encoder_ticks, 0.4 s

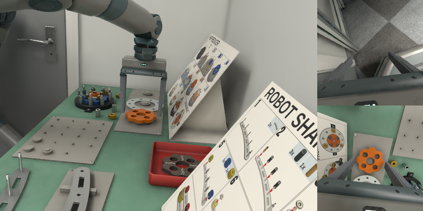R joints 105 11 -114 81 -71 73 -26, 659 -15 889, 0 0 -100, -100 0 0, 106. L joints -26 5 -11 83 0 -29 1, 287 191 298, 44 -10 -89, -20 -98 1, 128. Torso joints 626. Camera 728 -851 1218, -2 94 -35, 100 5 8
3244,2173,752,2966,1237,2874,1750,106,1758,2108,1922,2987,2050,1713,2056,128,626

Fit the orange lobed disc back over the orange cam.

3238,2174,750,2968,1232,2868,1752,106,1758,2108,1922,2987,2050,1713,2056,128,626
